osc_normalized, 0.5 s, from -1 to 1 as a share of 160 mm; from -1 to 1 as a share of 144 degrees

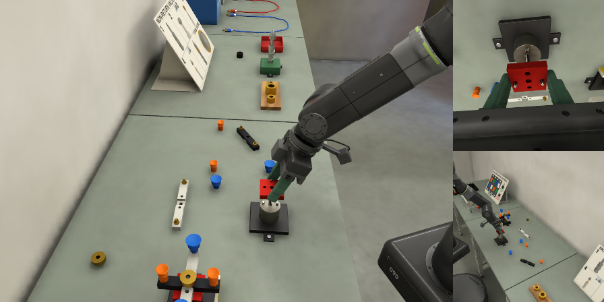R 369 -278 958, 35 -15 -93, 39 92 0, 51. Base. Camera 656 263 1522, -25 -75 -61, -95 31 0

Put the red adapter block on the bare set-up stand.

[-0.004, -0.003, -0.070, 0.000, 0.000, 0.000, 0.25, 0.000, 0.000, 0.000]
